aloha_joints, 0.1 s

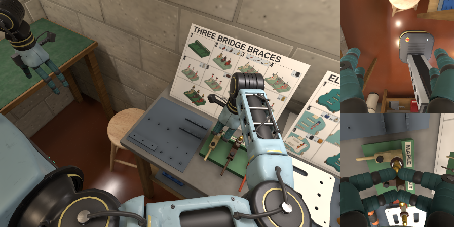R joints 77 58 -81 89 83 -88 38, 514 -324 945, 0 0 -100, 99 -13 0, 1, tips 19 -9 109, 19 8 109, -19 6 107, -19 -6 107. L joints -6 127 13 140 -61 66 -40, 318 250 1047, 0 0 -100, 0 -100 0, 112, tips 19 66 131, 19 -66 131, -19 -66 131, -19 66 131. Torso joints 727. Base. Camera 93 -344 1553, 51 29 -81, 52 -86 2
[-0.111, 2.210, 0.229, 2.446, -1.072, 1.150, -0.692, 1.00, 0.019, 0.066, 0.131, 0.019, -0.066, 0.131, -0.019, -0.066, 0.131, -0.019, 0.066, 0.131, 1.339, 1.009, -1.407, 1.545, 1.451, -1.536, 0.656, 0.01, 0.019, -0.009, 0.109, 0.019, 0.008, 0.109, -0.019, 0.006, 0.107, -0.019, -0.006, 0.107, 0.727, 0.000, 0.000, 0.000]

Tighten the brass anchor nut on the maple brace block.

[-0.113, 2.211, 0.231, 2.444, -1.070, 1.151, -0.693, 1.00, 0.019, 0.066, 0.131, 0.019, -0.066, 0.131, -0.019, -0.066, 0.131, -0.019, 0.066, 0.131, 1.320, 1.037, -1.394, 1.609, 1.447, -1.536, 1.353, 0.00, 0.019, -0.005, 0.106, 0.019, 0.002, 0.105, -0.019, 0.002, 0.105, -0.019, -0.002, 0.105, 0.726, 0.000, 0.000, 0.000]
